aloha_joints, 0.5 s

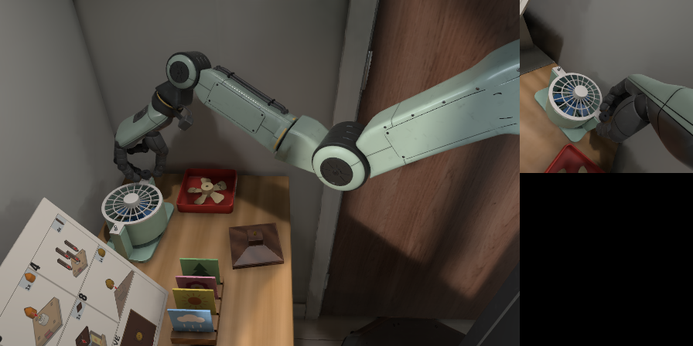R joints 27 39 72 21 -80 -34, 751 -240 863, 1 0 -100, 99 16 1, 27, tips 19 33 148, 31 79 150, 8 79 150, -13 48 80. Torso joints 581. Base. Camera 468 411 1426, 3 -76 -65, -100 -4 0
[0.467, 0.684, 1.258, 0.367, -1.399, -0.590, 0.24, 0.019, 0.033, 0.148, 0.031, 0.079, 0.150, 0.008, 0.079, 0.150, -0.013, 0.048, 0.080, 0.581, 0.000, 0.000, 0.000]

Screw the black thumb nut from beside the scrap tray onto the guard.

[0.477, 0.712, 1.210, 0.408, -1.420, -0.673, 0.18, 0.019, 0.036, 0.148, 0.031, 0.076, 0.150, 0.009, 0.074, 0.149, -0.013, 0.048, 0.079, 0.581, 0.000, 0.000, 0.000]
